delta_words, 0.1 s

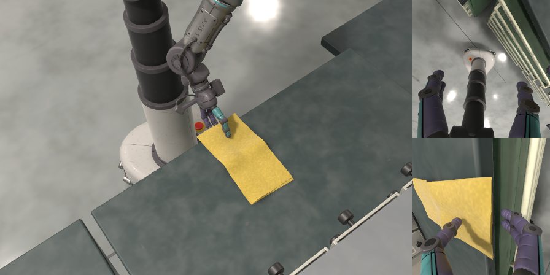R -35 811 575, 33 81 -48, -47 58 66, 48, tips 0 -30 96, 8 29 97, -8 30 97. L 53 605 885, 0 100 0, -17 0 -99, 83, tips 0 50 96, 8 -49 97, -8 -49 97. Camera 1692, -7 82 57, 100 8 0

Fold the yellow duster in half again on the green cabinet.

R right 5 up 5 near 7 tipaway 0 close 5t500500500i500496499m500497500 L right 0
